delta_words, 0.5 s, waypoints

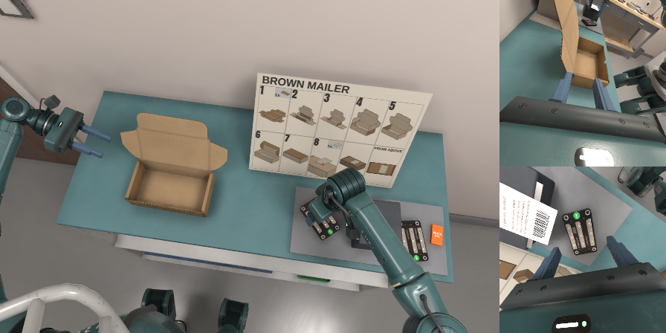R 196 851 222, 0 100 0, -84 0 -54, 86. L -388 807 390, 88 41 -26, -22 -14 -97, 40. Base. Camera 938, 0 93 38, 100 0 0

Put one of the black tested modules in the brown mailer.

R right 1 down 1 near 1 L right 16 down 6 away 34 tipnear 17 ccw 2 tipleft 1 B500500500
